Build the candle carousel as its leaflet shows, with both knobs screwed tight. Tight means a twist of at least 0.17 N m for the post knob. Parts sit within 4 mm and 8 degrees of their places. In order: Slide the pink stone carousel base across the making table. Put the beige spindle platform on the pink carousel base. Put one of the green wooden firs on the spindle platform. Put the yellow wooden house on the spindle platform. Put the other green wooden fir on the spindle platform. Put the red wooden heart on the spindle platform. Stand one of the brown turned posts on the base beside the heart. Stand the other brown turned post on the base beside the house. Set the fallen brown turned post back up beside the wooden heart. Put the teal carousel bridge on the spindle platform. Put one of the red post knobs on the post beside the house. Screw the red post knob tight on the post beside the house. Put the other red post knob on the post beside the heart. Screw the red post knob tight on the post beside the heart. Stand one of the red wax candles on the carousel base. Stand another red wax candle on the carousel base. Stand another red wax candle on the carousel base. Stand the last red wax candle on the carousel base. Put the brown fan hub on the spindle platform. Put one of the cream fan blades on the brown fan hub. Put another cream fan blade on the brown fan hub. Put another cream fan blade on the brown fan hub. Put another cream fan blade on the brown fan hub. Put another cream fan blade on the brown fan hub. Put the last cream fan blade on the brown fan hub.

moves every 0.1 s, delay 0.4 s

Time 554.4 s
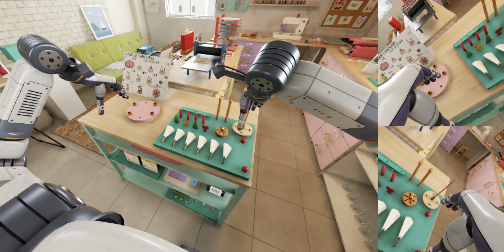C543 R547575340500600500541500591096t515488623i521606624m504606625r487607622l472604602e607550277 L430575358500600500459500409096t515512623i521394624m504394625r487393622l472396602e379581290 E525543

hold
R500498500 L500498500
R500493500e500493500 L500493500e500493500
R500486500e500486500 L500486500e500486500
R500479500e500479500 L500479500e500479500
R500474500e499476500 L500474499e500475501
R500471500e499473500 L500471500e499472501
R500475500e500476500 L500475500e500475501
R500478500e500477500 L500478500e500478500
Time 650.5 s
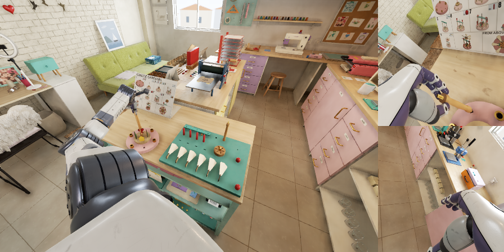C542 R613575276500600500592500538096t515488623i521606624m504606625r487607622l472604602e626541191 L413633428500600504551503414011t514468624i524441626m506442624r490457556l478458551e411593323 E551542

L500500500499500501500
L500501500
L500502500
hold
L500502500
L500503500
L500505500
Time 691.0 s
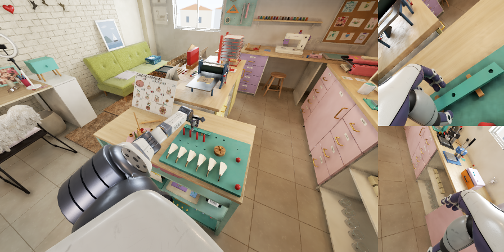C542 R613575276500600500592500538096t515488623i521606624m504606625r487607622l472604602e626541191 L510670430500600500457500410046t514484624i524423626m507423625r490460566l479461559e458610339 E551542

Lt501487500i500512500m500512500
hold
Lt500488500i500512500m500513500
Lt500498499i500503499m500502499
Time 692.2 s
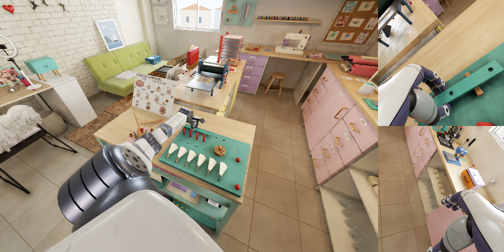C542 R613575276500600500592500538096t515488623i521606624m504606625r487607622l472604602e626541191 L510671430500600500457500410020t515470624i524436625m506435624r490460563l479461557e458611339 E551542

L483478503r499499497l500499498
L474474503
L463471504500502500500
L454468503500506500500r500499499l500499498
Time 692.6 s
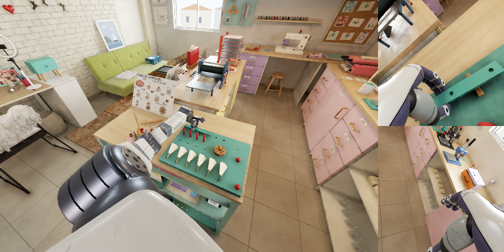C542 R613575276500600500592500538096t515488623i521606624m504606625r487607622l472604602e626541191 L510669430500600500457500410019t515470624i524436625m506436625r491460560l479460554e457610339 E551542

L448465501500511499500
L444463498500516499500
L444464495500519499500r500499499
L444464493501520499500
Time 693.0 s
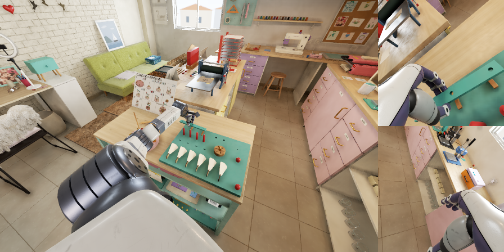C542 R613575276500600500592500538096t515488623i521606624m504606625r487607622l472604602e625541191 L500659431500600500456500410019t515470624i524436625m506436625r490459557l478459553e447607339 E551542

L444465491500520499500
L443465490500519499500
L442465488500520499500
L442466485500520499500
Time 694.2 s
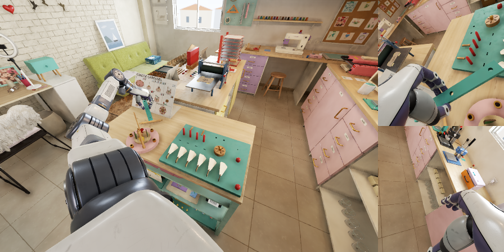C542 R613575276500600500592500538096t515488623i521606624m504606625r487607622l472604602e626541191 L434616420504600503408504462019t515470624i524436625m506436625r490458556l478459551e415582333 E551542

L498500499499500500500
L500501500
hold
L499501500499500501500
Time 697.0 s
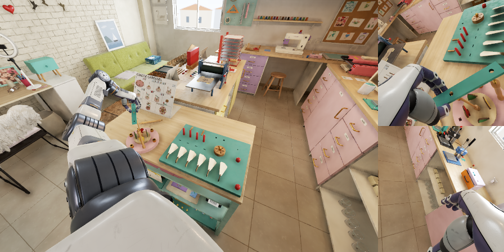C542 R613575276500600500592500538096t515488623i521606624m504606625r487607622l472604602e626541191 L419619414502600498407501464019t515470624i524436625m507436625r490457556l478459551e413582332 E551542

L500494500
L499487500
L500481500
L501481500t502486496m499506498
L507486504
L514495508
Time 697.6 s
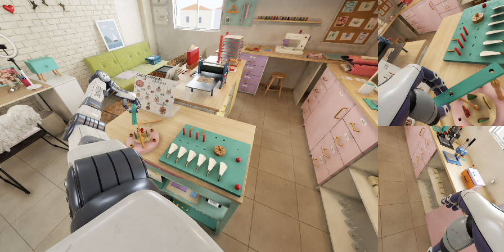C542 R613575276500600500592500538096t515488623i521606624m504606625r487607622l472604602e626541191 L419619414502600498407501464019t515470624i524436625m507436625r490457556l478459551e413582332 E551542

L523504513
L532509516e507495508
L542514519500497500500e508497508
L552519521500494500500
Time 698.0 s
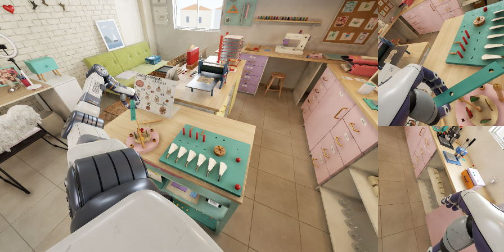C542 R613575276500600500592500538096t515488623i521606624m504606625r487607622l472604602e626541192 L420612414502600498407501464019t515470624i524436625m506436625r490457556l478459551e413579333 E551542

L557522520500487499500
L559524517501482499500
L560529512501478499500
L560532508501477500500e505517497
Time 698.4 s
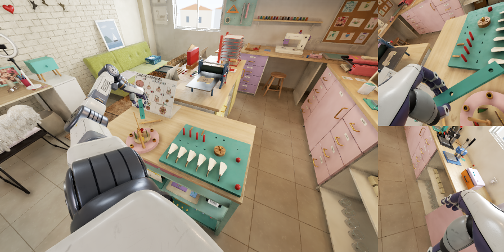C542 R613575276500600500592500538096t515488623i521606624m504606625r487607622l472604602e626541191 L432615420501600497407500463019t515470624i524436625m506436625r490457556l478459551e416578336 E551542

L559534505501478499500e508515499
L560536504501478499500e515517503
L559538503501478499500e522522505
L560541501501479500500e529528505
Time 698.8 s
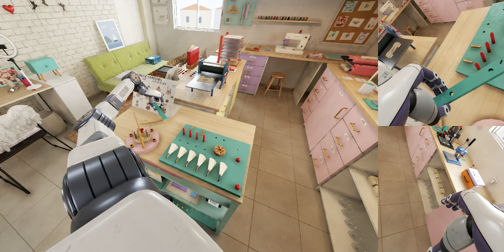C542 R613575276500600500592500538096t515488623i521606624m504606625r487607622l472604602e626541191 L455625427502600498417500444019t515470624i524436625m506436625r490457556l478459551e420583337 E551542

L557541501501480500500
L555542501501482499500
L551542501501487499500
L545541500501493500500
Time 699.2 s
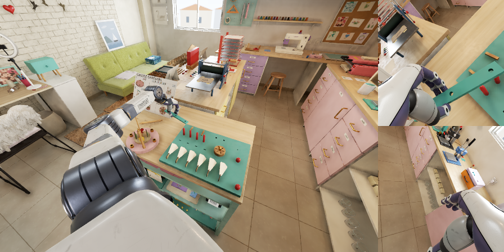C542 R613575276500600500592500538096t515488623i521606624m504606625r487607622l472604602e626541192 L478640429502600498438500421019t515470624i524436625m506436625r490457556l478459551e426590339 E551542

L534535500
L522526500
L510514500
L504506500
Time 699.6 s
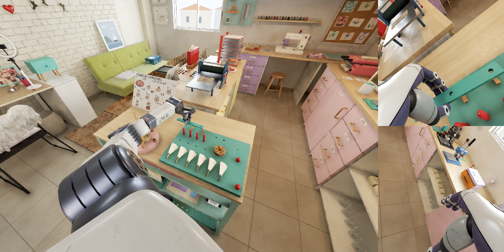C542 R613575276500600500592500538096t515488623i521606624m504606625r487607622l472604602e626541191 L500656430503600499459501409019t515470624i524436625m506436625r490457556l478459551e442602340 E551542

hold
hold
hold
L501506501500501499500
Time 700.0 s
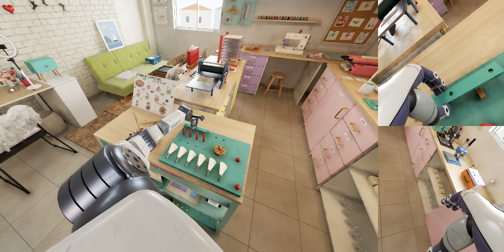C542 R613575276500600500592500538096t515488623i521606624m504606625r487607622l472604602e625541191 L510667430503600500461501408019t515470624i524436625m506436625r490457556l478459551e453607340 E551542

L501512501499501499500
L501511500
hold
hold
hold
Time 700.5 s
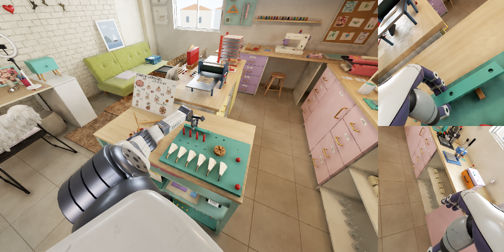C542 R613575276500600500592500538096t515488623i521606624m504606625r487607622l472604602e626541191 L510668430503600500460501408019t515470624i524436625m506436625r490457556l478459551e454608340 E551542

L500500500500501500500t501493498i499504499m500503499
Lt500499500i500501500m500501500
Lt500502500i500498500m500498500
Lt500504500i500496500m500496500
Lt500510500i500488500m500489500r500501502l500501501
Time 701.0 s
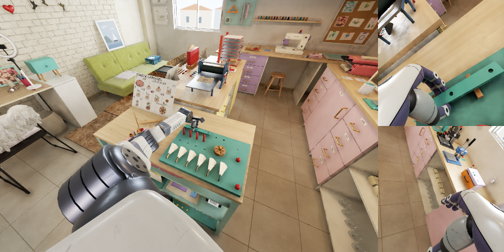C542 R613575276500600500592500538096t515488623i521606624m504606625r487607622l472604602e626541192 L511671430504600499460501408019t515470624i524436625m506436625r490457556l478459551e455608340 E551542

Lt500512500i500488500m500488500r500500504l501502505
Lr500501504l501502505
Lr500503504l501502504
Lr500502504l500500504
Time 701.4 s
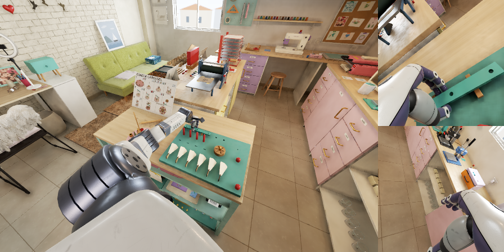C542 R613575276500600500592500538096t515488623i521606624m504606625r487607622l472604602e626541191 L511671430504600499459501409027t515474624i524433625m506432625r490457556l478459551e455608340 E551542

Lr500501505
Ll500500503
hold
L500494500
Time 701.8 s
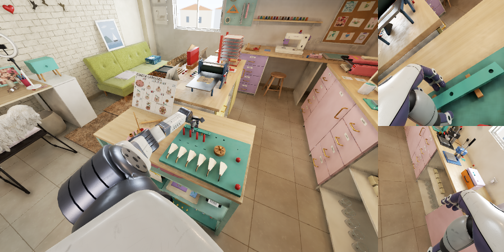C542 R613575276500600500592500538096t515488623i521606624m504606625r487607622l472604602e626541191 L511671430504600499459501409048t515485624i524422625m506422625r490460562l479461556e455608340 E551542

L500485499
L497475502501497501500
L491471506502493502500
L481468509504488503500
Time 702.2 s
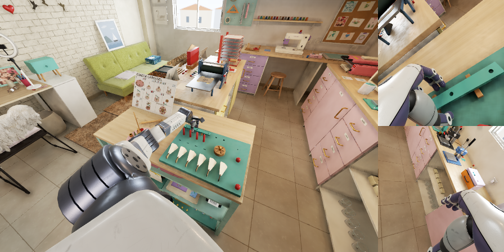C542 R613575276500600500592500538096t515488623i521606624m504606625r487607622l472604602e626541191 L511671430504600499459501409048t515485624i524422625m506422625r490460566l479461560e455608340 E551542

L469464511506483504500
L458462511506481505500
L449459512506481506500
L445460512505483506500
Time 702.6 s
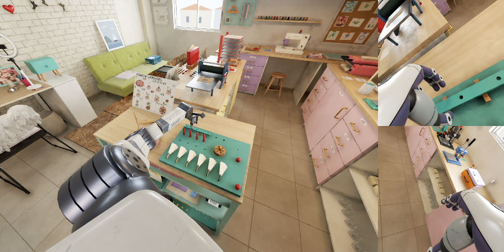C542 R613575276500600500592500538096t515488623i521606624m504606625r487607622l472604602e626541192 L508661432502600501465502406048t515485624i524422625m506422625r490460566l479461560e452606341 E551542

L442461513504484505500
L441463515503485505500
L440466517503485505500
L439467521503485506500
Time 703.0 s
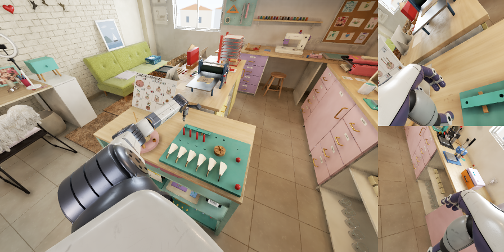C542 R613575276500600500592500538096t515488623i521606624m504606625r487607622l472604602e626541191 L491645436493599509489509401048t515485624i524422625m506422625r490460566l479461560e443601341 E551542

L439469524502485506500
L441473528502487505500
L444479533502491504500
L452486533501495503500
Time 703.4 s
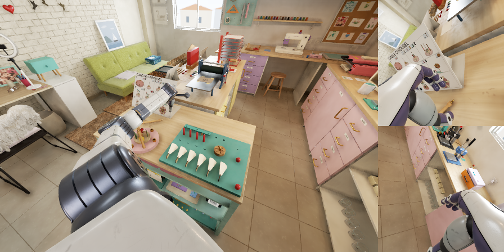C542 R613575276500600500592500538096t515488623i521606624m504606625r487607622l472604602e626541191 L466631443485598512510513401048t515485624i524422625m506422625r490460566l479461560e433593342 E551542

L466493529
L482499519
L493500509501500501500
hold
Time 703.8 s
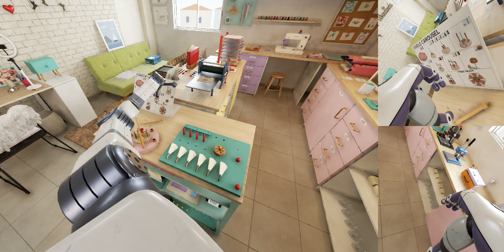C542 R613575276500600500592500538096t515488623i521606624m504606625r487607622l472604602e626541192 L442620454477597511524517404048t515485624i524422625m506421625r490460566l479461560e433585346 E551542

L501500500
hold
hold
R500503500 L501504500
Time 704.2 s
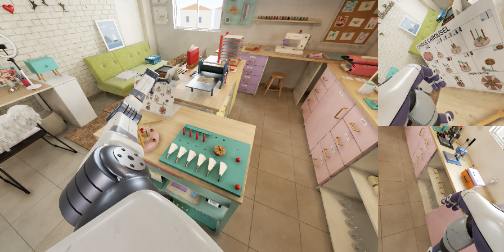C542 R613575276500600500592500538096t515488623i521606624m504606625r487607622l472604602e625541191 L435619460476596511525517405048t515485624i524422625m506421625r490460566l479461560e440581350 E551542

R500509500e500508500 L501509500e499507500
R500516500e500516500 L500515500e499514500
R500521500e500522500 L500521500e500520500
R500525501e500523500 L500526501e501522500
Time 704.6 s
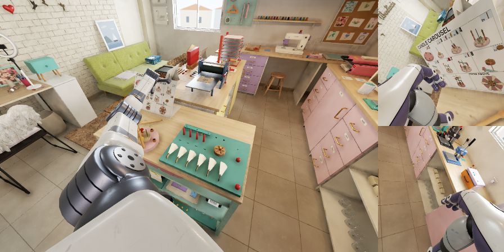C542 R613575276500600500592500538096t515488623i521606624m504606625r487607622l472604602e626541191 L435619461476596511525517405048t515485624i524422625m506421625r490460566l479461560e440582350 E551542

R500526500e500524500 L500527500e501523500
R500522500e500521500 L500522500e500521500
R500520500e500520500 L500520500e500520500
R500519500e500519500 L500519500e500520500
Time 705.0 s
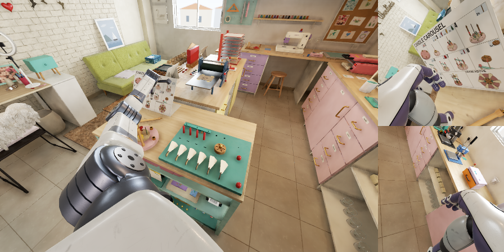C542 R613576276500600500592500538096t515488623i521606624m504606625r487607622l472604602e626540192 L435620461476596511525517405048t515485624i524422625m506421625r490460566l479461560e440581350 E551542

R500521500e500521500 L500521500e500521500
R500521500e500521500 L501520500e500521500
R500522500e500521500 L500521500e500521500
R500520500e500520500 L500520500e500520500
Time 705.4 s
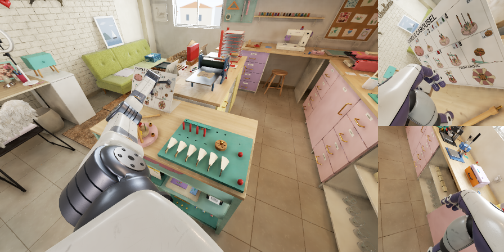C542 R613577276500600500592500538096t515488623i521606624m504606625r487607622l472604602e626541191 L435621461476596511525517405048t515485624i524422625m506421625r490460566l479461560e440581350 E551542

R500519500e500520500 L500519500e500520500
R500520500e500521500 L500520500e500521500
R500521500e500521500 L500521500e500521500
R500520500e500520500 L500521500e500520500
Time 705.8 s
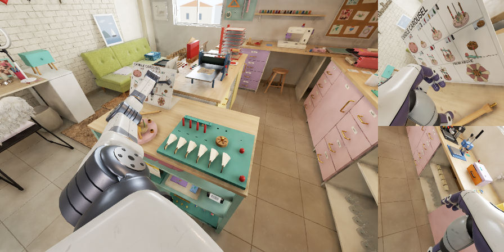C542 R613577276500600500592500538096t515488623i521606624m504606625r487607622l472604602e626541191 L435621461476596511525517405048t515485624i524422625m506421625r490460566l479461560e440581350 E551542

R500519500e500519500 L500519500e500519500
R500519500e500519500 L500519500e500519500
R500519500e500519500 L500519500e500519500
R500516500e500518500 L500516500e500518501
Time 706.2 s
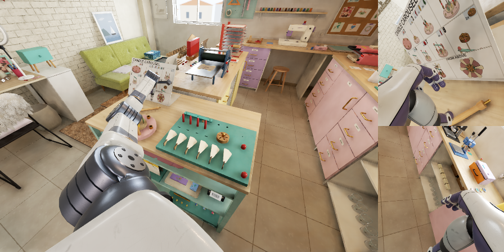C542 R613577276500600500592500538096t515488623i521606624m504606625r487607622l472604602e626541191 L435621461476596511525517405048t515485624i524422625m506421625r490460566l479461560e440581350 E551542

R500511500e499514500 L500510500e499515501
L500504500
hold
hold
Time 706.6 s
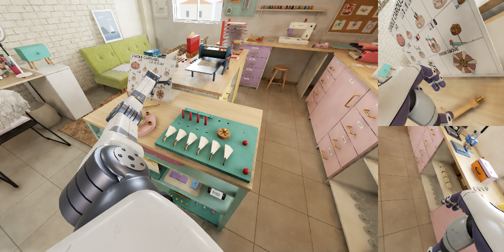C542 R613577276500600500592500538096t515488623i521606624m504606625r487607622l472604602e626541191 L435621461476596511525517405048t515485624i524422625m506421625r490460566l479461560e441581350 E551542

hold
hold
hold
hold
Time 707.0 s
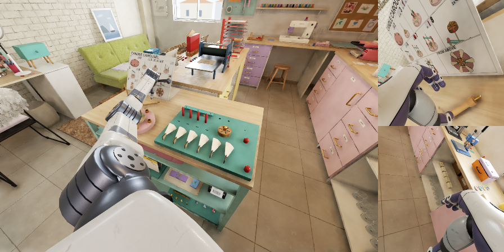C542 R613575276500600500592500538096t515488623i521606624m504606625r487607622l472604602e626541191 L435619461476596511525518405048t515485624i524422625m506421625r490460566l479461560e440582350 E551542

L500500500e507508500
Le511512500
Le513513500
Le513511500
hold
Le507505500
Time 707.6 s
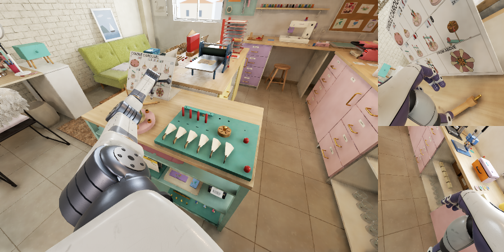C542 R613575276500600500592500538096t515488623i521606624m504606625r487607622l472604602e626541192 L435619461476596511525518405048t515485624i524422625m506421625r490460566l479461560e441582350 E551542

R500500500
hold
hold
L500511500499501496500
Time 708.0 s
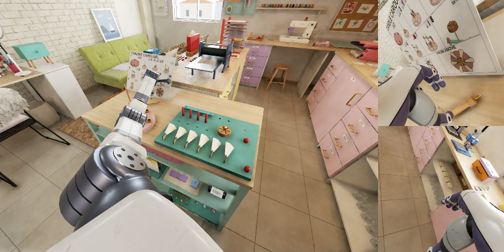C542 R613575276500600500592500538096t515488623i521606624m504606625r487607622l472604602e626541191 L435619461476596511525517405048t515485624i524422625m506421625r490460566l479461560e446587350 E551542

L500521499499502492500
L500528499498503490500
L500527499499502492500
L500525499499502495500
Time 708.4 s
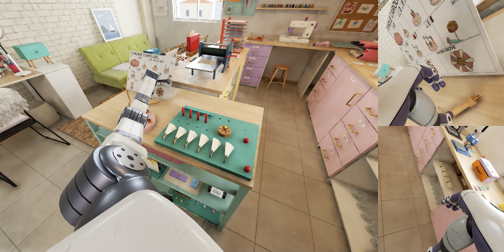C542 R613575276500600500592500538096t515488623i521606624m504606625r487607622l472604602e626541191 L435619461476596511525517405048t515485624i524422625m506421625r490460566l479461560e447587350 E551542

L500521499
L500512500
hold
hold
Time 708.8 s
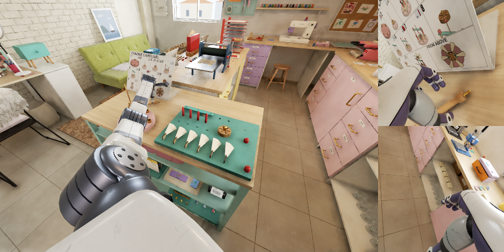C542 R613575276500600500592500538096t515488623i521606624m504606625r487607622l472604602e626541191 L436629460487599510524513404048t515485624i524422625m506421625r490460566l479461560e447589350 E551542

L500502500t501500501
hold
hold
Lt500489500i500512500m500512500
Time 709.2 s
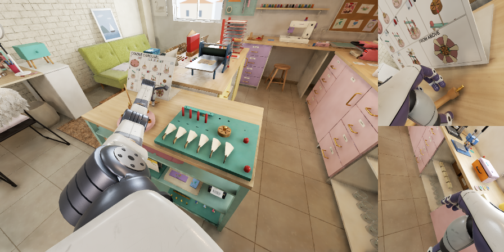C542 R613575276500600500592500538096t515488623i521606624m504606625r487607622l472604602e626541192 L436634460489599510523512403048t515485624i524422625m506421625r490460566l479461560e447589350 E551542

Lt500488500
Lt500488500i500512500m500512500
Lt501488500i500511500m500512500
Lt501489500i500505500m500505500
Lt501495500i500505500m500505500
Lt500499499m500501499
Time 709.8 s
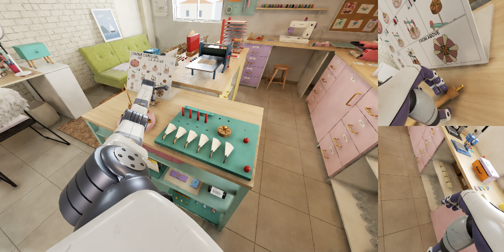C542 R613575276500600500592500538096t515488623i521606624m504606625r487607622l472604602e626541192 L436634460489599509523512403028t514476625i524433625m506432625r490460566l479461560e447589350 E551542

Lt501494498i499504499m500504499r500500499l500499499
Lt501488496i499506498m500506498r500500497l501500497
Lt502485495i499507497m500507497l501500497
Lr500500497l501500497
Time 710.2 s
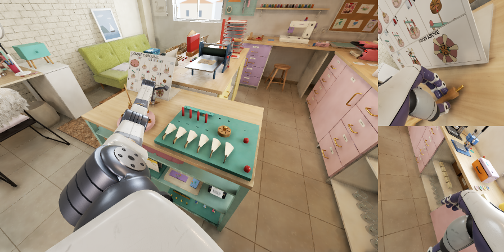C542 R613575276500600500592500538096t515488623i521606624m504606625r487607622l472604602e626541192 L436634460489599509523512403012t515467625i524440626m506440626r490460566l479461560e447590349 E551542

Lt501486495i499507497m499507497r500500497l501500497
Lr500500497
Li498507498r500500497l500500498
L500496500
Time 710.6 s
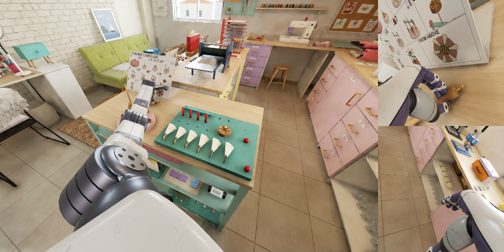C542 R613575276500600500592500538096t515488623i521606624m504606625r487607622l472604602e626541192 L436634460489599509523512403009t515465624i524442625m507442625r490460563l479461557e447590349 E551542

L500490500r499499497l500499498
L500482500500499499500
L500476498500498497500
L499468496501497493500r500499499l500499499
L496460492502495488500
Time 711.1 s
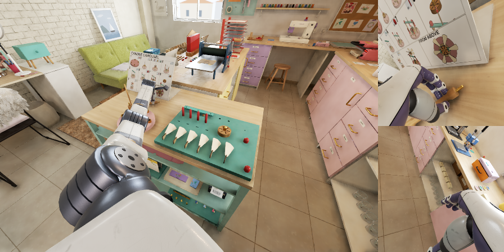C542 R613575276500600500592500538096t515488623i521606624m504606625r487607622l472604602e626541191 L436634460489599510523512403008t515465624i523442625m506442625r491460559l479461554e447590349 E551542

L491451487505492482500
L486442480507489475500r500498499l500499499
L480441473510487470500
L473444467512485467500
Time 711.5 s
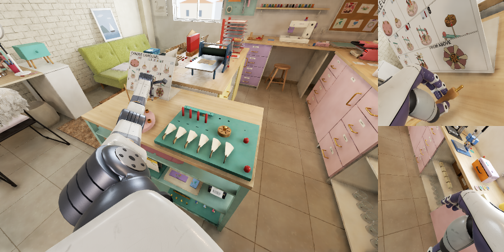C542 R613575276500600500592500538096t515488623i521606624m504606625r487607622l472604602e625541191 L436623459495599510527511404008t515465624i523442625m506442625r490459557l479459552e445589349 E551542

L467457463515484467500e501533481
L464469461517483468500
L464484460520482468500
L468498463522482470500
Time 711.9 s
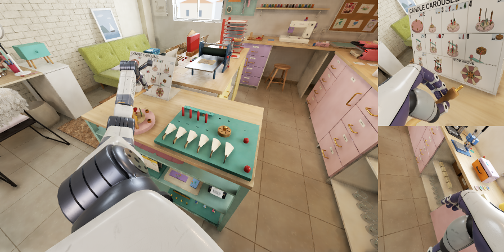C542 R613575276500600500592500538096t515488623i521606624m504606625r487607622l472604602e626541191 L431600451527593524545510411008t515465624i523442625m506442625r490457556l478458551e436592344 E551542

L475510466524481471500
L484519472526481473500
L493523479526482477500
L500526487523485482500
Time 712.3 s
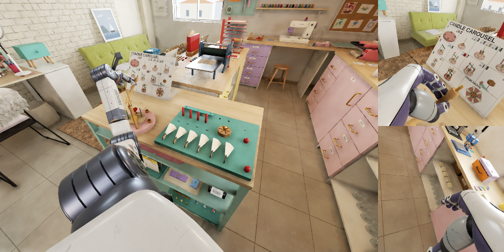C542 R613575276500600500592500538096t515488623i521606624m504606625r487607622l472604602e626541191 L418587436553565555568506427008t515465624i523442625m506442625r490457556l478458551e440606336 E551542

L504520494516489488500
L503512498
L501504499503498498500
hold
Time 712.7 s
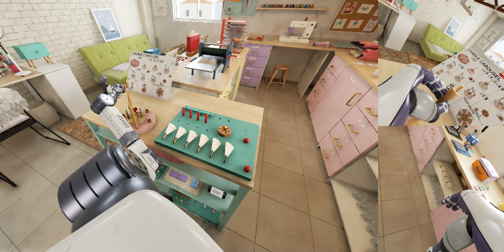C542 R613575276500600500592500538096t515488623i521606624m504606625r487607622l472604602e626541191 L412592427551521584585502448008t515465624i523442625m506442625r490457556l478458551e460623326 E551542

hold
hold
hold
L501499501
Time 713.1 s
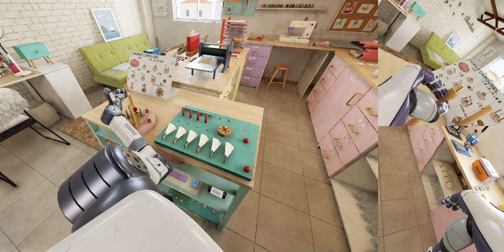C542 R613575276500600500592500538096t515488623i521606624m504606625r487607622l472604602e626541191 L413596426546508589589500454008t515465624i523442625m506442625r490457556l478458551e470626322 E551542

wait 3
L499501502500506500500
L497502503499513501500
L495502503499517501500t501487496i499508497
L495501503500517501500
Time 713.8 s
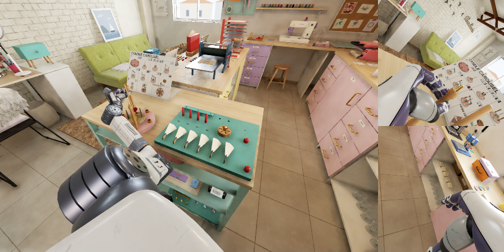C542 R613575276500600500592500538096t515488623i521606624m504606625r487607622l472604602e626541191 L413596426546508588589500454008t515465624i523442625m506442625r490457556l478458551e470626322 E551542

L497502502500515501500
L498504501500513501500
L499503501500508501500
hold
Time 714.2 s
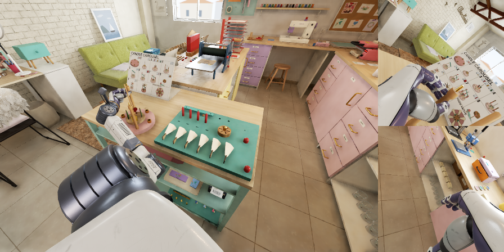C542 R613575276500600500592500538096t515488623i521606624m504606625r487607622l472604602e626541191 L413596427558509581581500442008t515465624i523442625m506442625r490457556l478458551e461626322 E551542

L500500500
hold
hold
hold
